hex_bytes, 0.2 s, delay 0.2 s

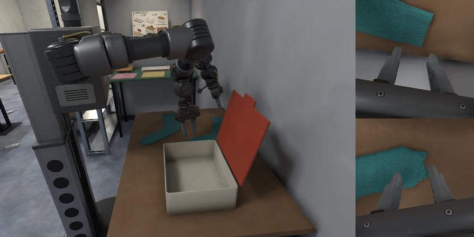R 43 477 851, 12 98 -13, -89 5 -46, 40. L 233 463 1136, 32 94 -8, 9 6 99, 40. Base. Camera 546, -1 43 90, 100 3 0

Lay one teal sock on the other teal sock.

8078017FD7F58017FDA978027FF8078017F8817A9B800800800
